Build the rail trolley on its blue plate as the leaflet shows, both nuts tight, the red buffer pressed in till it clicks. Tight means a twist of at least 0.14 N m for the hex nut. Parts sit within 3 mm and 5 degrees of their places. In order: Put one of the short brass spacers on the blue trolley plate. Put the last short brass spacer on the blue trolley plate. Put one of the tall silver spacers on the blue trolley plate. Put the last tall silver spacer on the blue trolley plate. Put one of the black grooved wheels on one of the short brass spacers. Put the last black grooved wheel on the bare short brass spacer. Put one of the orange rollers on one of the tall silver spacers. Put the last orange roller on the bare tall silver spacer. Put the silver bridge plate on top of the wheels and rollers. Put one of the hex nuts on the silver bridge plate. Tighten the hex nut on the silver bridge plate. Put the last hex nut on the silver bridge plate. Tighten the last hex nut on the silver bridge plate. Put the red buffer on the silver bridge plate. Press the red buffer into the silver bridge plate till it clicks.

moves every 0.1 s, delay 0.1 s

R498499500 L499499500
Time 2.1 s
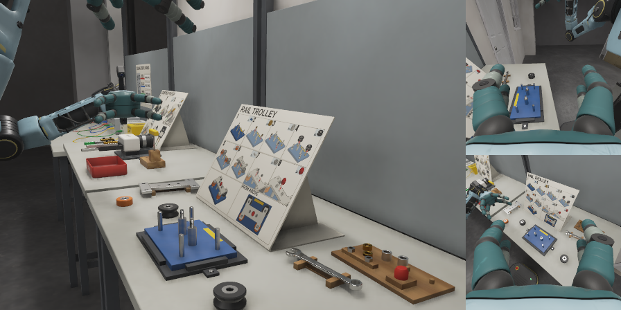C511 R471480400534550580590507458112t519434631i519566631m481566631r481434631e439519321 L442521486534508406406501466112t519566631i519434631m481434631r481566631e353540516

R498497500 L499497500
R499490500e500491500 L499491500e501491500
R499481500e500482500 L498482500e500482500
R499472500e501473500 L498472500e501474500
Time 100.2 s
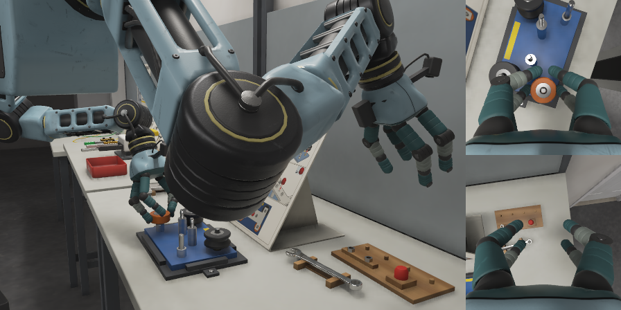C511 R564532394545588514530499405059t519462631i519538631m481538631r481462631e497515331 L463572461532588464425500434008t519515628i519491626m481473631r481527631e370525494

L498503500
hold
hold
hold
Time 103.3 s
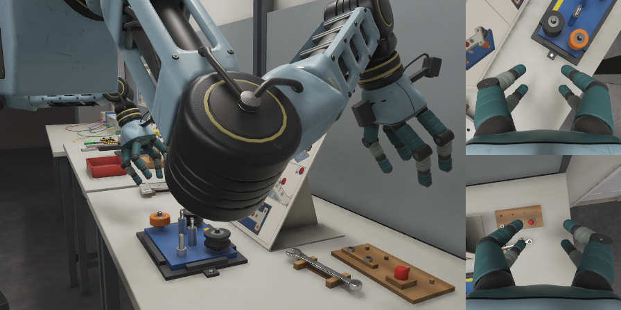C511 R563532394545588514530499405059t519462631i519538631m481538631r481462631e497515331 L452559498540587472444500417052t519534631i519466631m481466631r481535631e353507505

L470497564501487500500e482473503
L468497564501487500500e485479500
L466497563501488500500e488485498
L465498561501488500500
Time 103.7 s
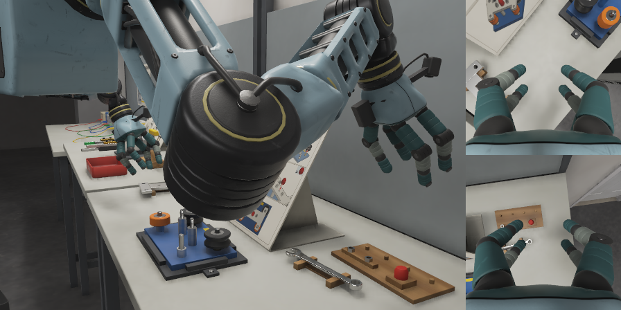C511 R563532394545588514530499405059t519462631i519538631m481538631r481462631e497515331 L443558520544587478457500410052t519534631i519466631m481466631r481535631e347498506

L464498557501488500500
L464499553501488500500
L469499542500490500500
L476498531500493501500
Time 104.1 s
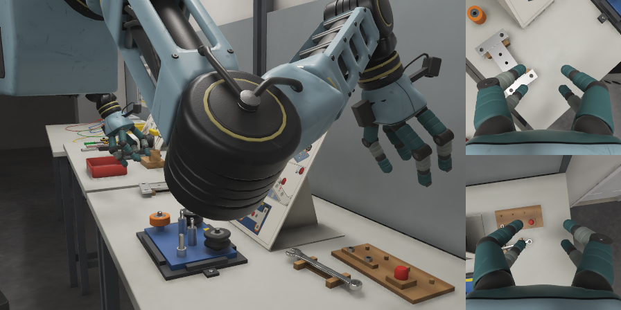C511 R563532394545588514530499405059t519462631i519538631m481538631r481462631e497515331 L431558540547587485469500405052t519534631i519466631m481466631r481535631e344495505

L485499517500496501500
L492499508
hold
hold
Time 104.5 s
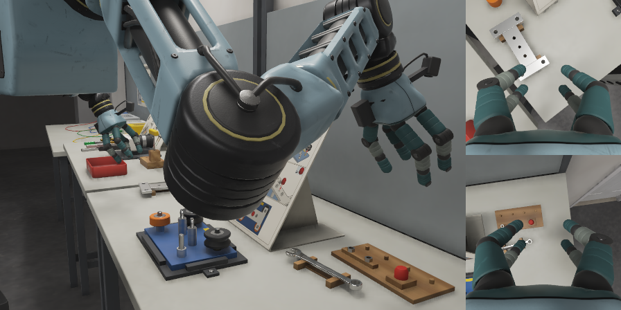C511 R563532395545588514530499405059t519462631i519538631m481538631r481462631e497515331 L425557549548587487475500403052t519534631i519466631m481466631r481535631e344495504

hold
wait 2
L501499499
L501499498
hold
